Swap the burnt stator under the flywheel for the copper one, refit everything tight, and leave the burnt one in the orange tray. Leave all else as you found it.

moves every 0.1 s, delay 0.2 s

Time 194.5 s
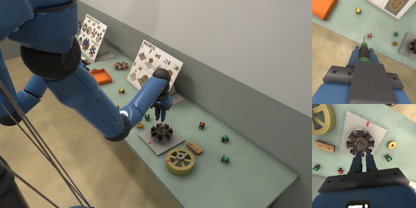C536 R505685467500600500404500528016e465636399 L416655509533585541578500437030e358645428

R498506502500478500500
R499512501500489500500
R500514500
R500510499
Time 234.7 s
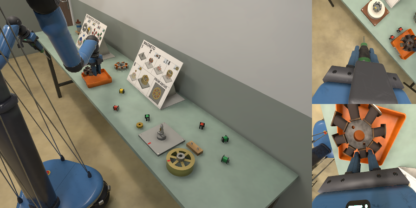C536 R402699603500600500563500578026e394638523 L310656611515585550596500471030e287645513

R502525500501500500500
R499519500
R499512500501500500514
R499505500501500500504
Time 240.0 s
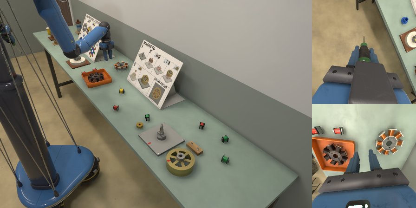C536 R414689641500600500569500572030e377641571 L250656641500585552600500501030e258645541

hold
hold
hold
hold
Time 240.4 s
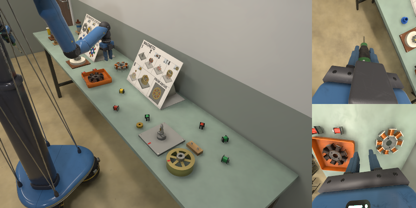C536 R414689641500600500569500572030e377641571 L250656641500585552600500501030e258645541

R509503502500502500500
R520506506500504500500
R537510510500507500500
R549513511500509500500
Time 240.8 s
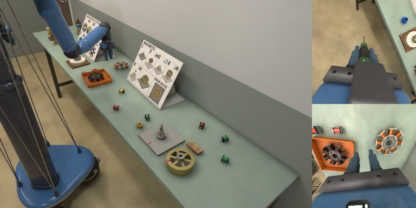C536 R416689641500600500570500571030e378641572 L250656641500585552600500501030e258645541

R551513507500509500500
R545513503501508500500
R529515500501505499500
R512515499500502499500
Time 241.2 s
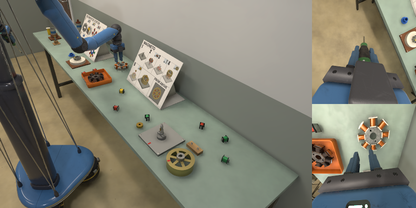C536 R435695645500600500578501563030e388636580 L250656641500585552600500500030e258645541

R503510499
hold
hold
hold
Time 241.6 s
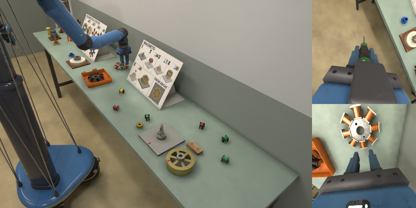C536 R443701645500600500581500559030e393633583 L250656641500585552600500501030e258645541

hold
hold
R499506501
R499512503501501500500
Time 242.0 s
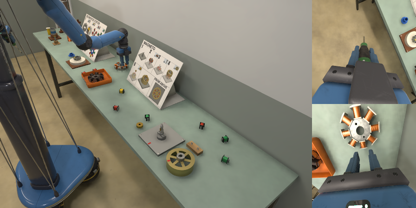C536 R443701645500600500581500559030e393633583 L250656641500585552600500500030e258645541

R499516503
R499517502
R499516501
R499514500500500500500
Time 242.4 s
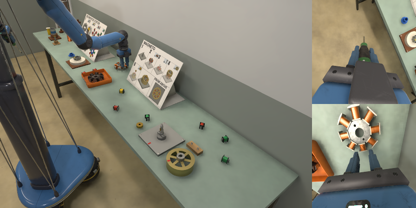C536 R442705646500600501581500558030e394632584 L250656641500585552600500500030e258645541

R499511499
R500508499
R500504500
R500501500
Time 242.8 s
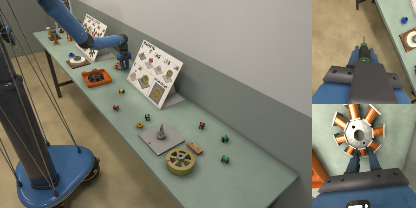C536 R442712646500600500581500558030e394631586 L250656641500585552600500500030e258645541

hold
R500500500500500500470
hold
R500499500
hold
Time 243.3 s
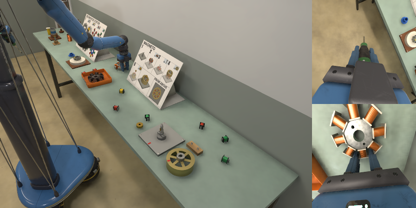C536 R442713646500600501581500558030e395631586 L250656641500585552600500501030e258645541

hold
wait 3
R500491500
R499481500
R496466502
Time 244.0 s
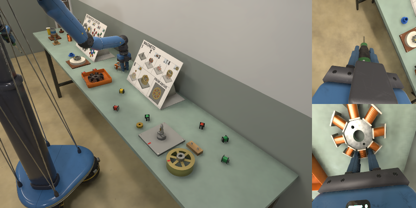C536 R442713647500600501581500558026e395631586 L250656641500585552600500501030e258645541

R489454501501499501500
R474456502501497501500
R459466504500496500500
R448477506500495500500
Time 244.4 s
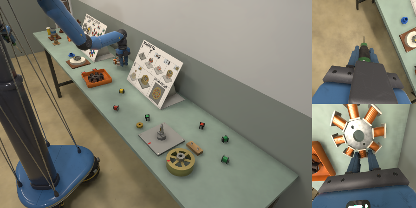C536 R440700647500600500581500559026e391634583 L250656641500585552600500501030e258645541

R444483508500495501500
R443486508500495501500
R444484508501494501500
R444484507501494501500
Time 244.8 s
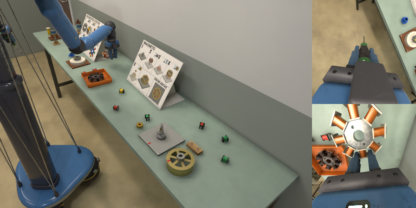C536 R419689649501600500576499564026e381638579 L250656641500585552600500501030e258645541

R443484507501495501500
R443485507500495501500
R444485507500494501500
R446486507501494502500
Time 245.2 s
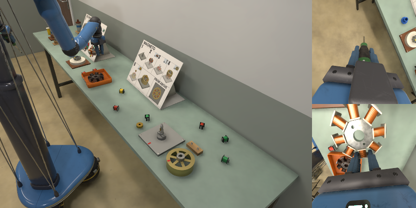C536 R395683652501600500571499571026e373640576 L250656641500585552600500501030e258645541

R449487507501495502500
R461489505501496501500
R475492503
R488495502
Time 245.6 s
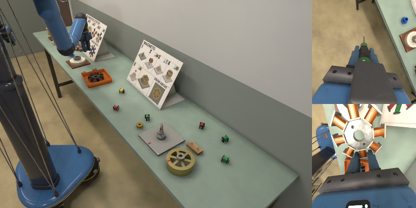C536 R371678655501600500564500577026e366640578 L250656641500585552600500501030e258645541

hold
hold
hold
hold
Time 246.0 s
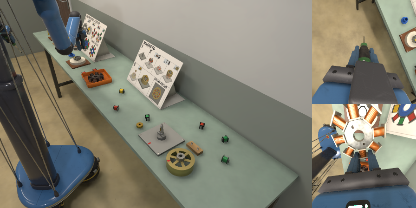C536 R364676656501600500563499578026e364640579 L250656641500585552600500500030e258645541

B497498498
R500498499501499501500 B492493493
B485488488
R502497497501500502500 B479484484
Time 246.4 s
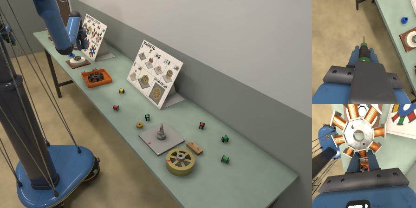C536 R365676656501600500563499577026e365640578 L250656641500585552600500500030e258645541

B474480480
B469476477
B465473473
B462472470
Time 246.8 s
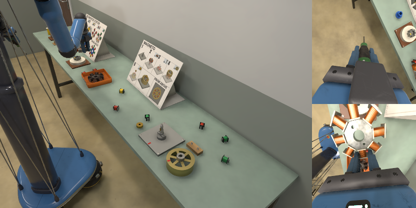C536 R378676645500600500566500575026e374640567 L263656636503585552600500495030e265645535

B459470469
B457468468
R500497498 B457467467
B457468466
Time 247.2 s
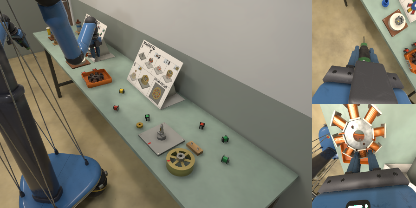C536 R403676618500600500574500568026e394640538 L288656620508585552599500485030e282645518

B457469467
B460470469
B463472472
B466475474
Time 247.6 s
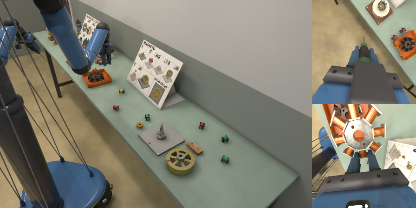C536 R424676592500600500579500561026e405640517 L309656605512585551597500477030e292645506

B471478477
B476481481
B481485486
B487490490
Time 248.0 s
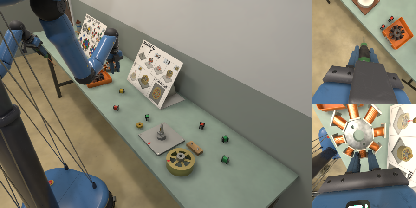C536 R439676567500600500584500554026e415640494 L326655589516585550595500469030e301645492

B494495494
B498497497
B497495496
B493490492
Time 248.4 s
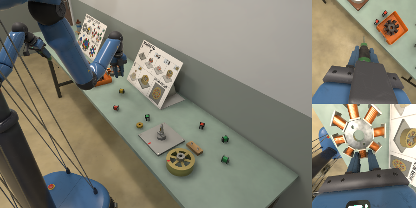C536 R446676556500600501586500551026e419640485 L333655582518585549594500466030e305645486

B489484488
B485478484
B482472480
B479469476
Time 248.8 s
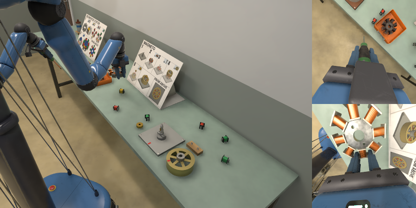C536 R450676552500600500587500549026e422640479 L338657581520585548593499463030e309645484

B477466474
B475463472
B474461470
B472459468
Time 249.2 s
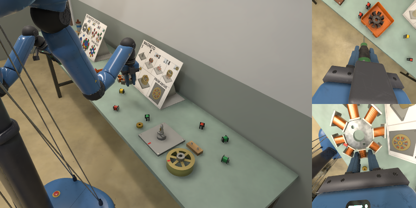C536 R467676530500600500590500543026e433640460 L357656567523585547590500457030e320645473

B471458468
B471458468
B472460468
B474461469
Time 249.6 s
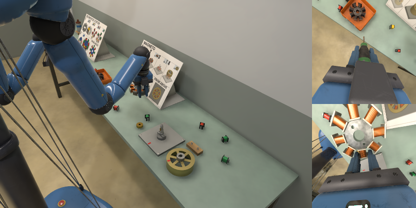C536 R485676501500600500594500534026e445640435 L380656548527585545586500448030e334645458

B475463472
B477466474
B480470477
B483475480
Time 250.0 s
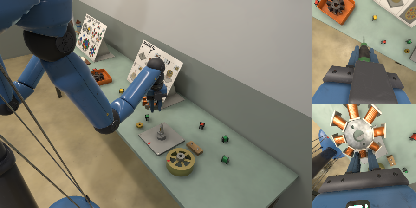C536 R501676470500600500597500525026e455640408 L401656527531585542581500441030e347645442

B486479484
B490484488
B494490492
B497496496
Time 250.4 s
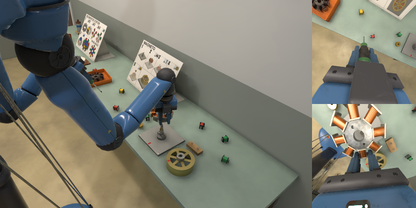C536 R510676447500600501598500519026e461640388 L414655510534585540576500435030e355645429

hold
hold
hold
hold
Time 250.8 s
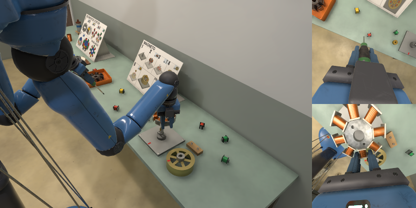C536 R512676444500600500598500518026e461640386 L416656509534585540576500435030e356645428

hold
hold
hold
hold
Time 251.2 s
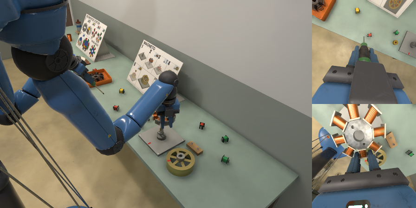C536 R511676445500600500598500518026e461640387 L416656509534585539576500435030e355645428

R499506505501498500500
R499515509501497500500
R498520510501497500500
R498519509501497500500
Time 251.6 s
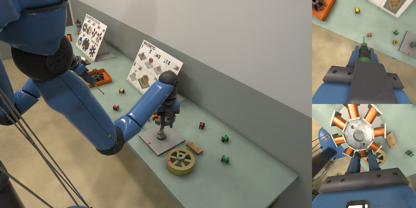C536 R511677445500600500598500519026e461640387 L416656509534585539576500435030e355645428

R499511505
R500501501502499500500
hold
hold
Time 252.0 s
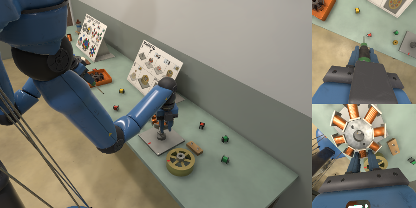C536 R511686449500600499597500523026e461639388 L416656509534585539576500435030e355645428

R499498500
hold
hold
hold
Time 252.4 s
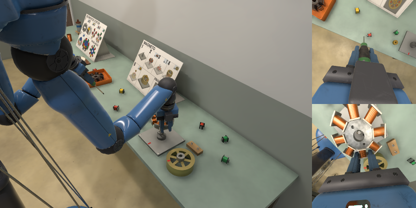C536 R511686449500600500597500523026e461639388 L416656509534585540576500435030e355645428

R498501501
R497506502
R498514501500500500500
R499520500
R499520500
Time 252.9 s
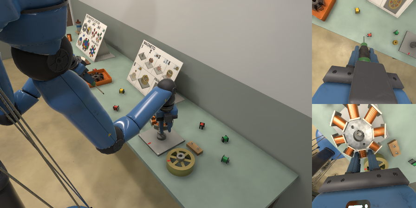C536 R510688450500600500597500523026e460639388 L416656509534585540576500435030e355645428

R500516500
R500508500
hold
hold
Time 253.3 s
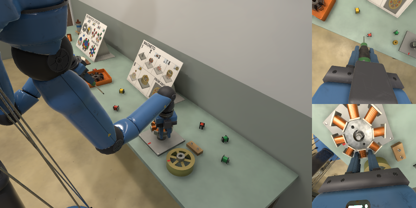C536 R510697450500600499597500523026e460639388 L416656509534585539576500435030e355645428

hold
hold
R500499500
R500500499
R500501499502500500500
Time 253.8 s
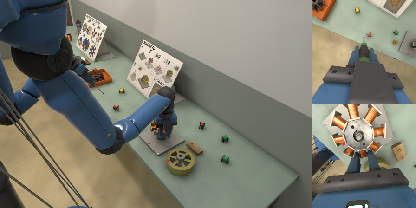C536 R510697450500600499597500523026e460640387 L416656509534585539576500435030e355645428

R499503500
R499503500
R499503500
R500503500
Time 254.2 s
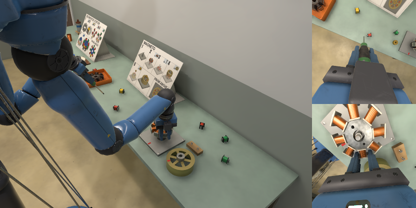C536 R510699449500600500597500523026e460640387 L416656509534585539576500435030e355645428

R500503500
R500503500
R500504500
R500504500
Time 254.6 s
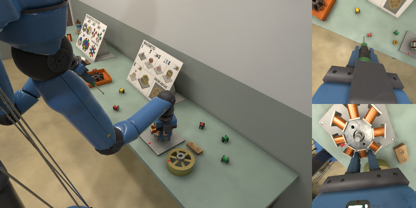C536 R510701449500600500597500523026e460640387 L416656509534585539576500435030e355645428

R499503500
R499503500
R500504500
R500504500
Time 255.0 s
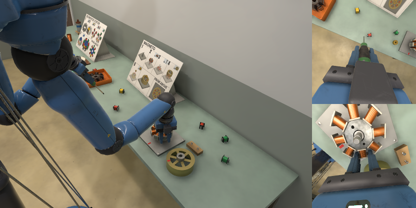C536 R510704450500600500597499523026e460640387 L416656509534585539576500435030e355645428

R499503500
R499502499
R499502499
R500498500501500500500
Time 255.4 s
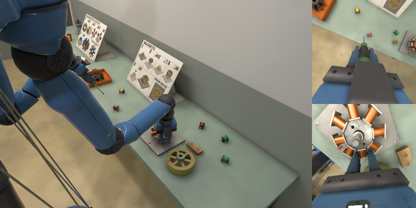C536 R511706450500600501597499523026e460640387 L416656509534585540576500435030e356645428

R499498499500500500500
R500498500
hold
hold
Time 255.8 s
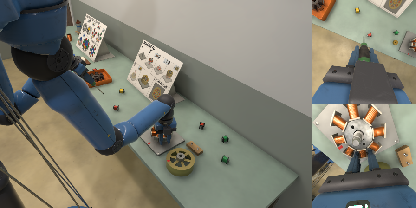C536 R510706450501600501597499523026e460640387 L416656509534585539576500435030e355645428

hold
R500499499500500501500
R499502499499500500514
R499502500499500500504
